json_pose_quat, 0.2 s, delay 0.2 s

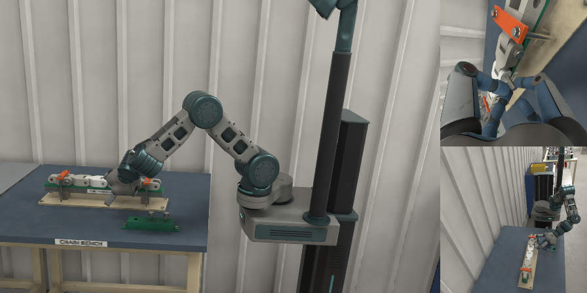R 612 29 89, 35 -71 -61, 39 70 -60, 26, tips 0 -22 128, 16 0 157, 0 23 128, -15 0 157. Base. Camera 302 1239 636, -3 -96 -29, -100 1 6
{"arm": {"position": [0.612, 0.029, 0.089], "rotation": [0.243, 0.116, 0.890, -0.369], "gripper": 0.026, "thumb": [0.000, -0.022, 0.128], "index": [0.016, 0.000, 0.157], "middle": [0.000, 0.023, 0.128], "ring": [-0.015, 0.000, 0.157]}, "base": [0.000, 0.000, 0.000]}

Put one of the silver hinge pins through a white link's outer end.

{"arm": {"position": [0.612, 0.012, 0.089], "rotation": [0.243, 0.117, 0.889, -0.369], "thumb": [0.000, -0.023, 0.127], "index": [0.004, 0.000, 0.151], "middle": [0.000, 0.023, 0.127], "ring": [-0.004, 0.000, 0.151]}}
